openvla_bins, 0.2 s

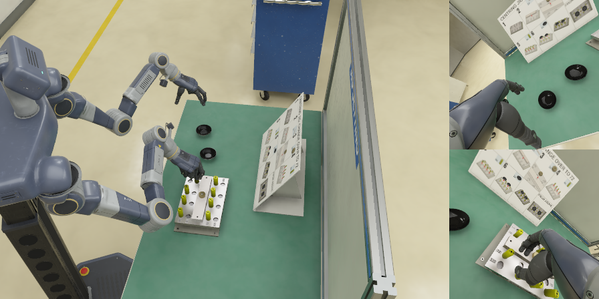R -128 99 1704, 2 69 72, 99 9 -11, 29, tips 15 25 124, 24 69 126, 7 68 126, -10 39 62, -22 39 55. L -150 -206 1922, 2 69 72, -100 -1 4, 96, tips 15 12 123, 23 -106 124, 6 -106 125, -10 -40 66, -21 -39 60. Base. Camera 1394, -2 -69 -72

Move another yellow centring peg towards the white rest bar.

114 143 114 128 128 128 76 128 128 128 128 127 127 128 128 128 128 128 128 129 128 130 128 128 128 128 128 128 255 128 128 128 128 128 128 128 128 128 128 128 128 128 128 128 128 128 128
